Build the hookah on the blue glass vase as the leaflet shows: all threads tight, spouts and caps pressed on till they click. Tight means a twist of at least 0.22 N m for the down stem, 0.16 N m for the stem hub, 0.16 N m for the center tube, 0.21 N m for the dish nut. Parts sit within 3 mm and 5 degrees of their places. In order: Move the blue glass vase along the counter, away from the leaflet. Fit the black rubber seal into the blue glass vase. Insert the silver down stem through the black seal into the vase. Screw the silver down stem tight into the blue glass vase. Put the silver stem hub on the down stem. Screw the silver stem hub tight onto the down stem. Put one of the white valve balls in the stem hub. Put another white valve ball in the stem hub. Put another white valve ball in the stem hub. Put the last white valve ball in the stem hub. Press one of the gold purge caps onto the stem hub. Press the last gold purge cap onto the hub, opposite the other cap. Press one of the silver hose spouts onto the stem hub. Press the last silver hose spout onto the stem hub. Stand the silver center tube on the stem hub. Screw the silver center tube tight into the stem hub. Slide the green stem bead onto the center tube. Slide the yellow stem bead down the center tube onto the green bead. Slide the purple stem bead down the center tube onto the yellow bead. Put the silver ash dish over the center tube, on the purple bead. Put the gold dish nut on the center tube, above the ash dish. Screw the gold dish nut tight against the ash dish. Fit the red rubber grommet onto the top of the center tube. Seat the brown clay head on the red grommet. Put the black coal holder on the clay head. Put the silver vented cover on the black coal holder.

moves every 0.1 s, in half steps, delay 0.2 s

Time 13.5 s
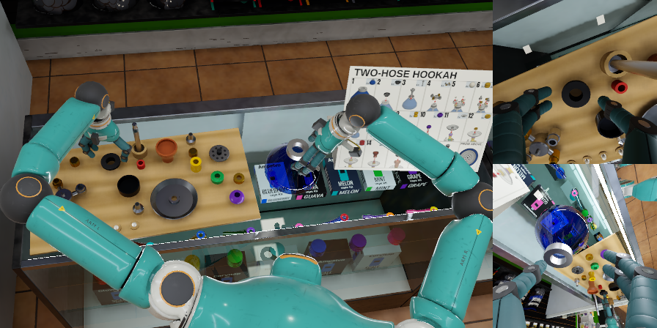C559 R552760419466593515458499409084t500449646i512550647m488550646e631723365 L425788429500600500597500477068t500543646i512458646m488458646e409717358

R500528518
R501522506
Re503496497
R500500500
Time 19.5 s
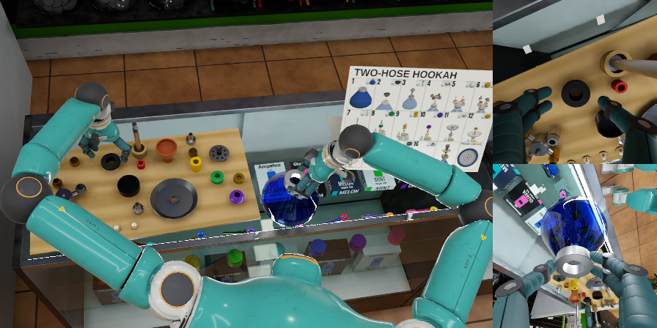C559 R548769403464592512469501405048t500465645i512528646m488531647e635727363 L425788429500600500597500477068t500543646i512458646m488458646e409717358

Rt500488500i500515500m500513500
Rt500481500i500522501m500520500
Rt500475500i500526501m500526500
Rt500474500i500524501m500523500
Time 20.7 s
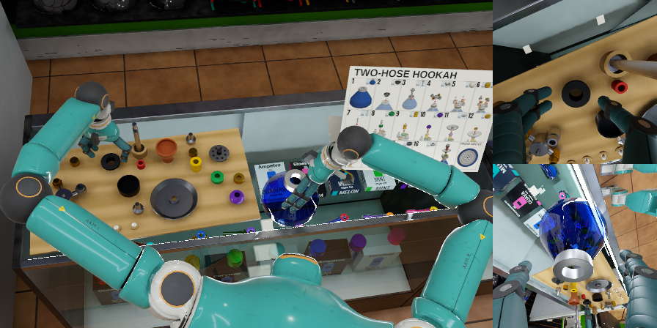C559 R548771403464593512469500405126t500425645i512574647m488574646e635728363 L425788429500600500597500477068t500543646i512458646m488458646e409717358

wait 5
R502504501502500507500
R502510501506500515500
R504516501509500523500
R506518499510500529500
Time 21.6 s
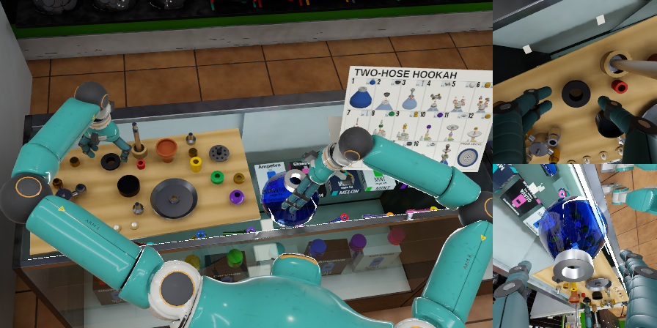C559 R548771403461591513469500405126t500425646i512574647m488574646e636728363 L425788429500600500597500477068t500543646i512458646m488458646e409717358

R506520499510498532500
R504520501509498533500e546550463
R504520501510500535500
R504520501512500533500
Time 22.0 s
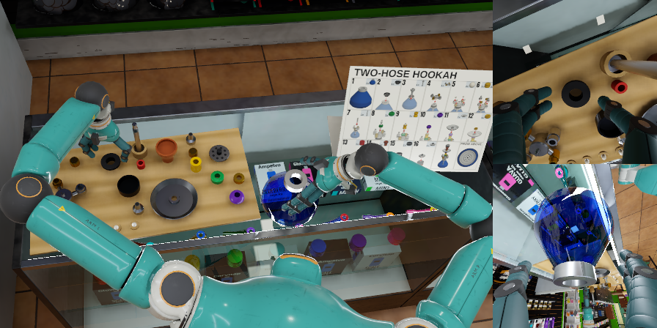C559 R548775403442580519470500405126t500425646i512574647m488574646e645738357 L425788429500600500597500477068t500543646i512458646m488458646e409717358

R504522498510500532500
R503520500510498532500
R503520500510498532500
R502520501509500530500
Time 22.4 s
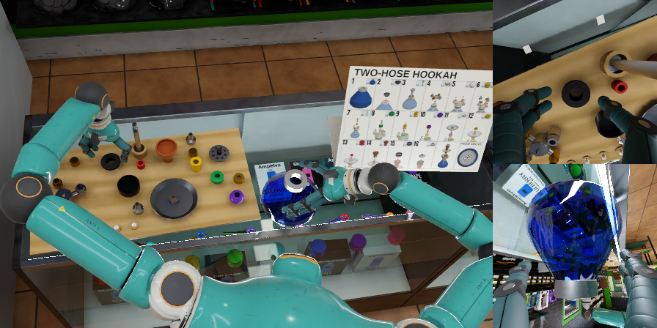C559 R549779403425561524469500405126t500425646i512574647m488574646e654750349 L425788429500600500597500477068t500543646i512458646m488458646e409717358

R502516501508500522500
R502510501506500515500
hold
hold
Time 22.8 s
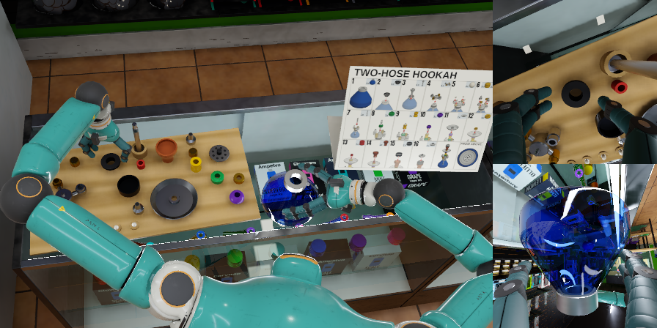C559 R549782404415544527470501405126t500425646i512574647m488574646e657763341 L425787429500600500597500477068t500543646i512458646m488458646e409717358

hold
Rt500505500i500495500m500494500
hold
Ri500495500m500495500
Rt500503499i500501500m500495500
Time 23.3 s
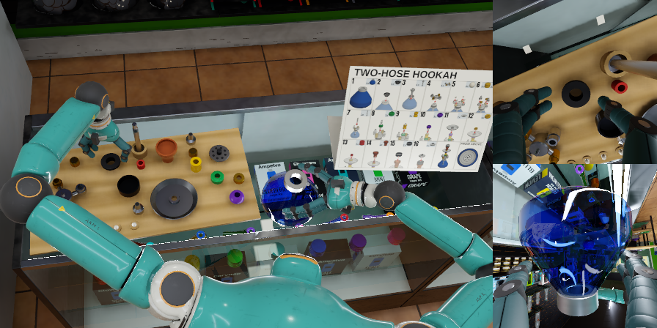C559 R549782404414542528470500405126t500428646i512572647m488571647e657765340 L425788429500600500597500477068t500543646i512458646m488458646e409717358

Rt500503499m500495500
Rt500503500m500495500
Rt500504500m500495500
Rm500495500
Rt500503500m500495500
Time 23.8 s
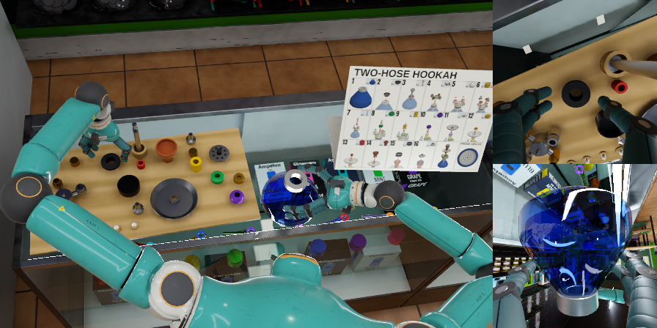C559 R549782404414542528470500405118t500433645i512572646m488563647e657765340 L425788429500600500597500477068t500543646i512458646m488458646e409717358

Rt500502500m500495500
Rt500502500m500495500
Rt500502500m500499500
Rt500502500
Rt500502500m500501500
Rt500502500
Rt500501501i500496502m500496501
Rt500510502i500489503m500489501
Rt500520502i500482505m500482501
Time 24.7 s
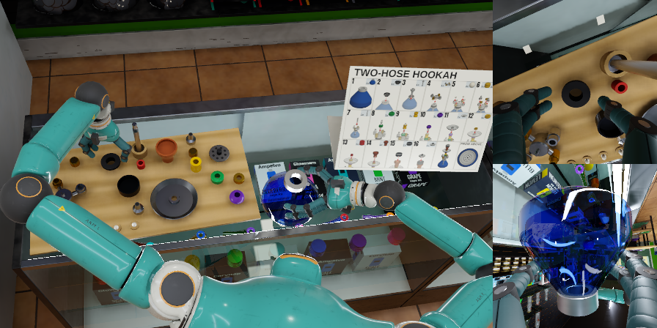C559 R549782404414542528470500405109t500439646i512572647m488558646e657765340 L425788429500600500597500477068t500543646i512458646m488458646e409717358

Rt500522501i500481504m500481501
Rt500522500m500482500
Ri500482503m500482500
Ri500482503m500482500
hold
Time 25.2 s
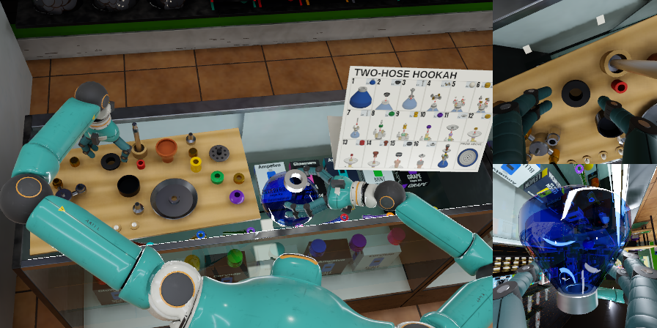C559 R549781404414542528469500405101t500443647i512568648m488554647e657765340 L425788429500600500597500477068t500543646i512458646m488458646e409717358

Rm500482500
hold
L503508500
L505522497
L505530494t500495500i500505500m500505500
L503526497501500498500
L500518500i500505500m500505500
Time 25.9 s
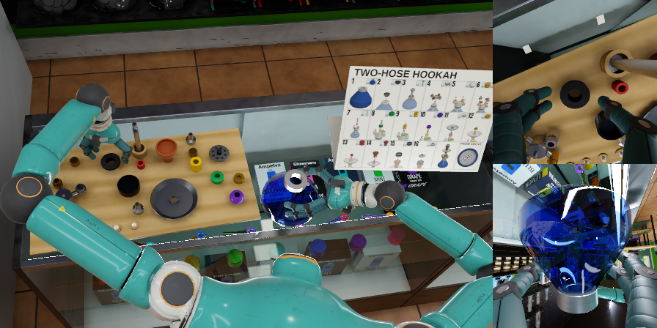C559 R549781404414542528469500405100t500444647i512568648m488554647e657765340 L426790429500600500597500477068t500543646i512458646m488458646e409717358

L499508502t500495500i500505500m500505500
Lt500495500i500505500m500505500
Lt500495500i500505500m500505500
Lt500495500i500505500m500505500
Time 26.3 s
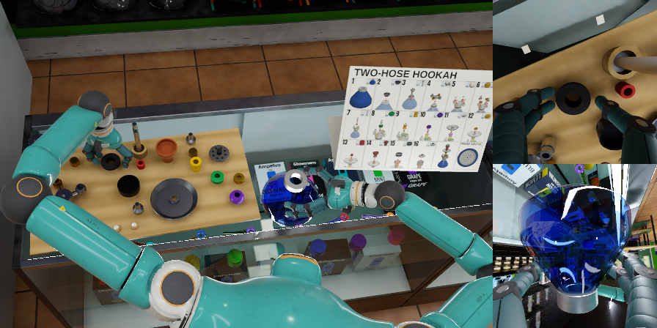C559 R549781404414542528469500405100t500444647i512568648m488554647e657765340 L426794428500600500597500477058t500538646i512463647m488463647e409718358

Lt500494500i500505500m500505500
Lt500494500i500505500m500505500
Lt500498500i500505500m500505500
L500492500t500497499i500502500m500502500
